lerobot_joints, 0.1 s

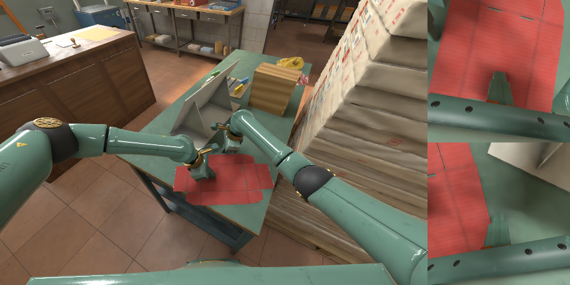R joints 50 6 -43 59 71 -94 -32, 561 -62 15, 10 27 -96, 99 0 11, 0. L joints 80 20 -115 87 100 -38 -16, 435 -8 17, 0 -48 -88, -100 1 0, 0. Torso joints 378. Base. Head -2 50. Camera 127 -2 590, 64 -2 -77, -3 -100 0
{"right_j1.pos": 49.7, "right_j2.pos": 6.1, "right_j3.pos": -42.7, "right_j4.pos": 58.6, "right_j5.pos": 70.5, "right_j6.pos": -93.9, "right_j7.pos": -32.1, "right_grip.pos": 0, "left_j1.pos": 80.3, "left_j2.pos": 19.6, "left_j3.pos": -114.9, "left_j4.pos": 86.7, "left_j5.pos": 100.0, "left_j6.pos": -38.5, "left_j7.pos": -16.4, "left_grip.pos": 0, "t1.pos": 377.9, "forward.pos": 0.0, "left.pos": 0.0, "turn_left.pos": 0.0, "pan.pos": -1.8, "tilt.pos": 50.1}

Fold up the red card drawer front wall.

{"right_j1.pos": 48.8, "right_j2.pos": 6.7, "right_j3.pos": -42.8, "right_j4.pos": 60.1, "right_j5.pos": 70.6, "right_j6.pos": -94.3, "right_j7.pos": -31.4, "right_grip.pos": 0, "left_j1.pos": 79.6, "left_j2.pos": 19.0, "left_j3.pos": -115.2, "left_j4.pos": 85.4, "left_j5.pos": 99.9, "left_j6.pos": -38.5, "left_j7.pos": -17.0, "left_grip.pos": 0, "t1.pos": 377.0, "forward.pos": 0.0, "left.pos": 0.1, "turn_left.pos": 0.0, "pan.pos": -1.8, "tilt.pos": 50.1}
